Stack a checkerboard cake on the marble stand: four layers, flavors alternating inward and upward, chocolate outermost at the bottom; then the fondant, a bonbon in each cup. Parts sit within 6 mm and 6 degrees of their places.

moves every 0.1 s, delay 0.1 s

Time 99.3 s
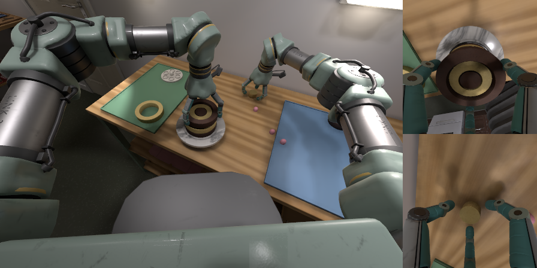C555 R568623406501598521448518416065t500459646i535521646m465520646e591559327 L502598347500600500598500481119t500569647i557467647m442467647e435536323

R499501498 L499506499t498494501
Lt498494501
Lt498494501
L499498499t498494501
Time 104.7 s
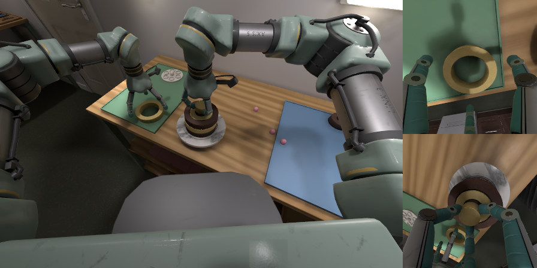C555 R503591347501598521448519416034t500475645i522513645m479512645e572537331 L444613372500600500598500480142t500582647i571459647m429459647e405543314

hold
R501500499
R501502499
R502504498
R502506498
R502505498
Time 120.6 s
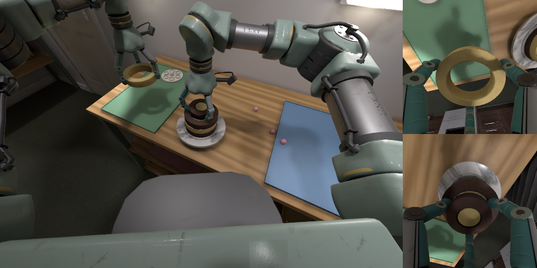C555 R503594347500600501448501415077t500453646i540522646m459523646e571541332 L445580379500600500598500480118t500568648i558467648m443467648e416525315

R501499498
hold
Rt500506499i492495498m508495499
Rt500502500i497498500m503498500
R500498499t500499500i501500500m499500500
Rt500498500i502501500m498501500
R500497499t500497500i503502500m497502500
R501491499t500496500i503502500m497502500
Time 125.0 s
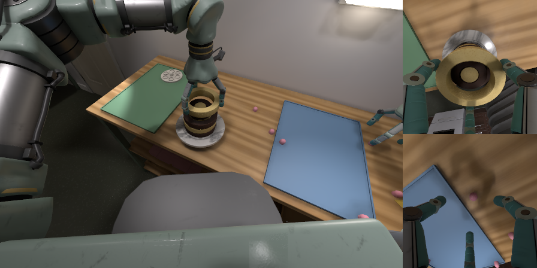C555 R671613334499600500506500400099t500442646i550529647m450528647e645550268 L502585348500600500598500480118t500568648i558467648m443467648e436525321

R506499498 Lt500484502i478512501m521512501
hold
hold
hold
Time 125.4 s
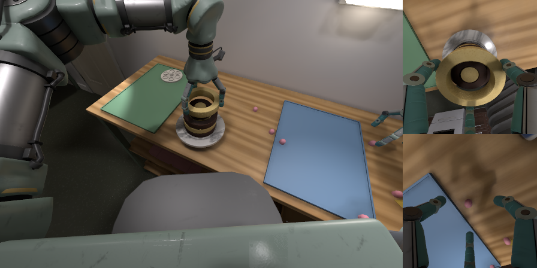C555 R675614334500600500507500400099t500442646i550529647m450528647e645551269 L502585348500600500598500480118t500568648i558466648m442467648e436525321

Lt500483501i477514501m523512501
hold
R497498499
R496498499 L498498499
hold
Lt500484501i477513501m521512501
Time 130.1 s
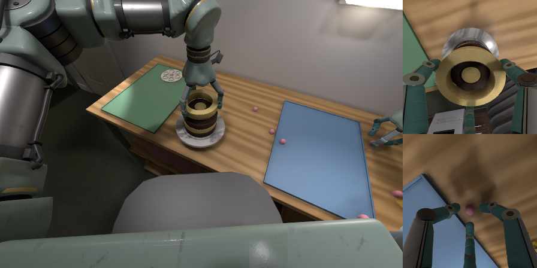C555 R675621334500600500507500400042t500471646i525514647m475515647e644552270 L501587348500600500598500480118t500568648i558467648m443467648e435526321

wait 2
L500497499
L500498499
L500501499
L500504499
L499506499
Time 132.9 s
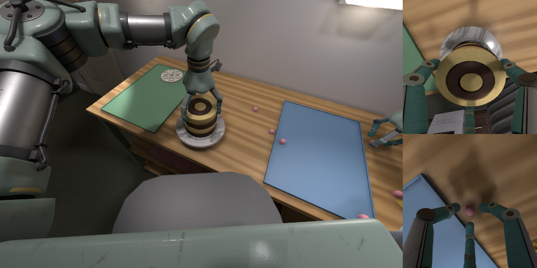C555 R675623334500600500507500400042t500471646i525514647m475515647e644553271 L501593348500600500598500480120t500569647i559466648m442466648e435530322

R499505499 L500489499t500504500i503499501m497498501
L499479498t500507500i505497501m495497501
L492465497t500508500i507496500m493496500
L481456495500499500500t500506499i505497499m495497499
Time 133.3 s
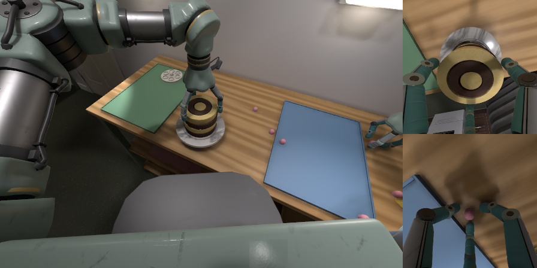C555 R675625334500600500507500400042t500471646i525514647m475515647e644554271 L501590348500600500598500480132t500575647i564463648m437463648e435526321

L462460493500498500500m497498498
L446472491500497500500i501499499m498499499
L433488490500497500500
L429500489500497500500
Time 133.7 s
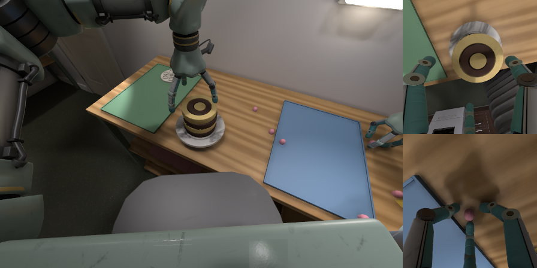C555 R675625334500600500507500400042t500471646i525514647m475515647e644554271 L489578346500600501598500482141t500579647i567461647m433461647e421519316

L427507489500497500500i501500499
L426510489500497500500
L426511489500497500500
L427511489499497500500
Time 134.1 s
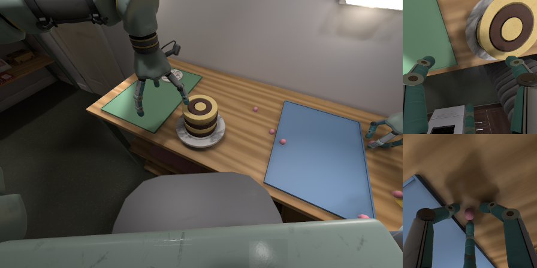C555 R675625334500600500507500400042t500471646i525514647m475515647e644554271 L468580343500600501599500485142t500580646i568461647m432460647e406521309

L428513490499497500500
L429514490499497501500
L429515490500496501500
L428514489500496501500
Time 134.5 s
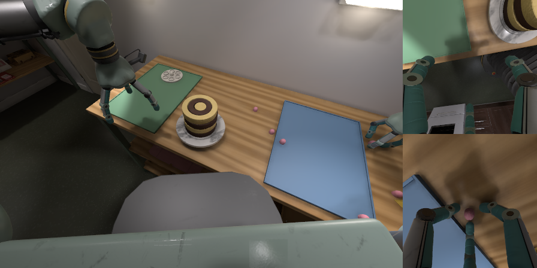C555 R675625334500600500507500400042t500471646i525514647m475515647e644554271 L442585339500600500599500489142t500580646i568461646m432460647e384526293

L428514488500496500500
L427513488500497500500
L427513488500497500500
L427513488500497500500
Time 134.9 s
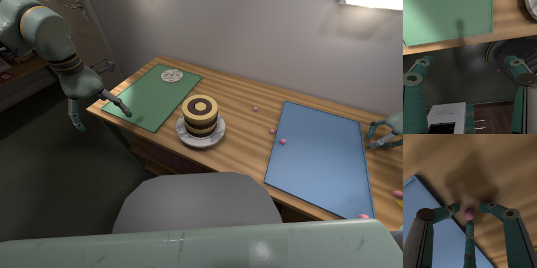C555 R675625334500600500507500400042t500471646i525514647m475515647e644554272 L421589336500600500600500493142t500580646i568461646m432461647e374530282

R499498499 L426513488500496501500
L426513488500496501500
L427513489500496501500
L427514489500497500500
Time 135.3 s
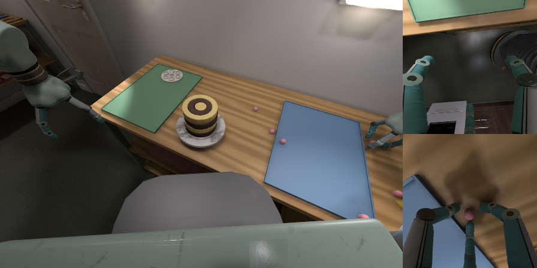C555 R675625334500600500507500400042t500471646i525514647m475515647e645554272 L394594332500600500600500497142t500580646i568461646m432461647e365537265

L427515489500497500500
L426515489500497500500
L426514489500497501500
L427514489500497501500
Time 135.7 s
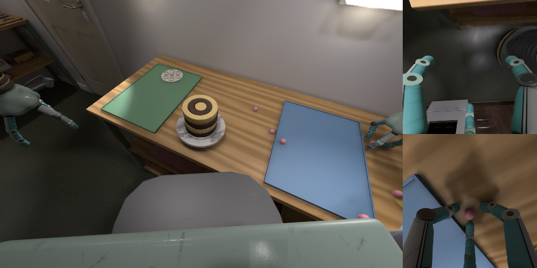C555 R675625335500600500507500400042t500471646i525514647m475515647e645554272 L370599328501600500600499501142t500580646i568461646m432461647e362541257

L429513489500497501500
L432513489500497501500
L438511489
L447510491501498501500
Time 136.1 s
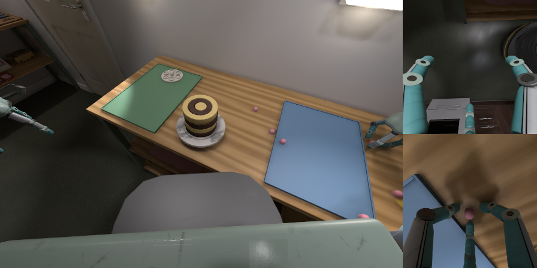C555 R675625335500600500507500400042t500471646i525514647m475515647e645554272 L347604324501600500600499504142t500580646i568461646m432461647e361544256

L460506494
L473504496
L485501498
hold
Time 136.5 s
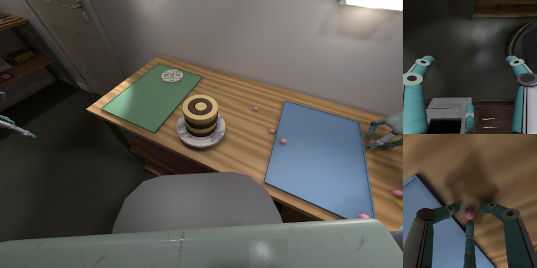C555 R675625335500600500507500400042t500471646i525514647m475515647e645554272 L335607322501600500600499505142t500580646i568461646m432461647e361544257

L499499499
hold
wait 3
R501499499 L501499499
hold
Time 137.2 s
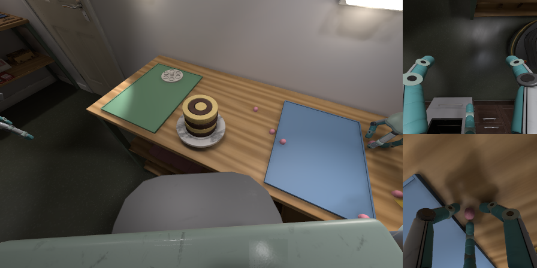C555 R675625335500600500507500400042t500471646i525514647m475515647e645554272 L333607322500600501600500505142t500580646i568461646m432461647e361545257

hold
hold
Rt500503500i496498500m504498500
Rt500511500i490494500m510494500
Rt500511500i490494500m511494500
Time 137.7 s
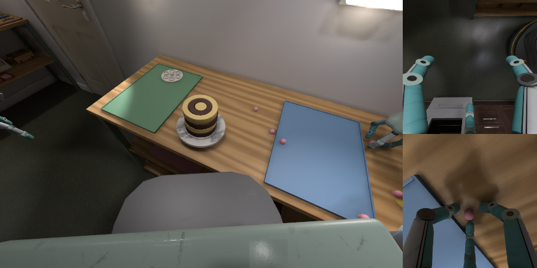C555 R676625335500600500507500400041t500471646i525514647m476514647e645554272 L333607322500600501600500505142t500580646i568461646m432461647e361545257

Ri493496500m504498500
Rt500506498i491495496m509494496
Rt500502501i497499500m503498500
Rt500504498i494497497m507496497
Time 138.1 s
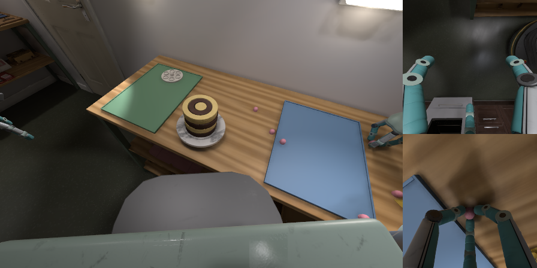C555 R676625335500600500507500400017t500483646i514508646m485509646e645554272 L333607322500600501600500505142t500580646i568461646m432461647e361545257

Rt500511495i486492493m515492492
R500498499t500516491i479488486m521488486
R500492499t500514493i482490489m518489488
R498484500t500512494i484491490m517490490
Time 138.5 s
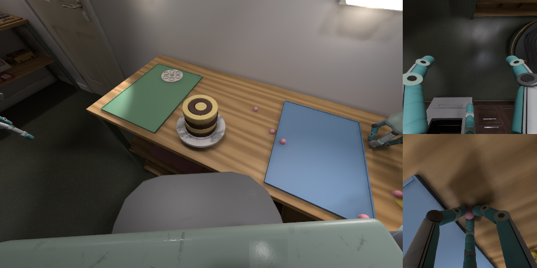C555 R676625335500600500507500400014t500484645i513507646m487508646e645554272 L333607322500600501600500505142t500580646i568461646m432461647e361545257

R488472503m516491490
R475464506i485492491
R459460510
R449462513 L500499499
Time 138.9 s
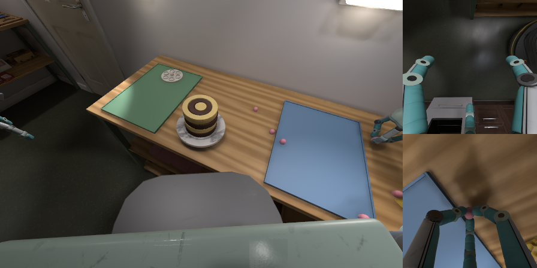C555 R671617336500600500507500400014t500484645i513506645m487508646e645551270 L333607322500600501600500505142t500580646i568461646m432461647e361545257

R441467516
R439472518
R436475518
R435477518
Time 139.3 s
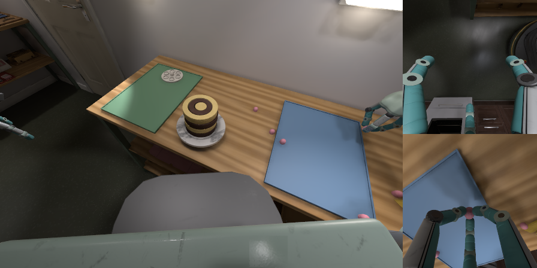C555 R655607340500600500507500400014t500484645i513506645m487508646e645549270 L333607322500600501600500505142t500580646i568461646m432461647e362545258

R435478516
R435479516
R436479516m515490491
R436478517e485485531
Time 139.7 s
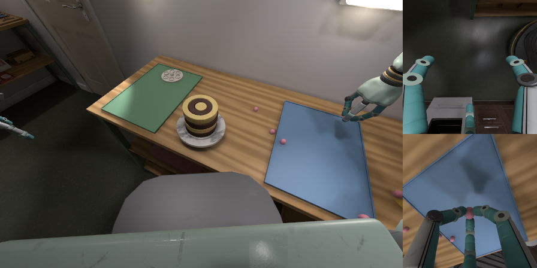C555 R634600346500600500507500400014t500484645i513506645m487508646e643547276 L333607322500600501600500505142t500580646i568461646m432461647e362545257

R437477517e482484535
R437476516
R438476515
R439476516
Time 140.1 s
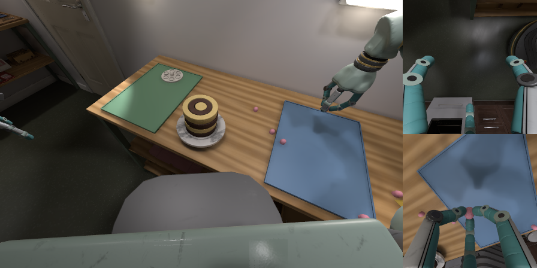C555 R610592352500600500507500400014t500484645i513507645m487508646e636541289 L333607322500600501600500505142t500580646i568461646m432461647e362545257

R439476516 L501498499
R438477517
R436478517
R435478518
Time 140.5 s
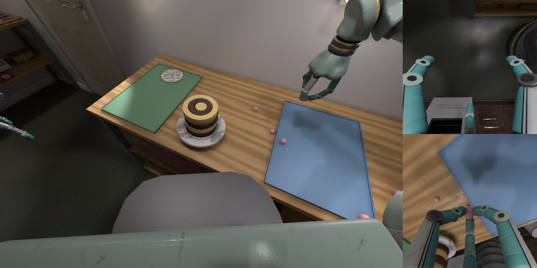C555 R592585357500600500507500400014t500484645i513507645m487508646e629538298 L333607322500600501600500505142t500580646i568461646m432461647e362545257

R436478518
R439478516
R447480513
R456483510
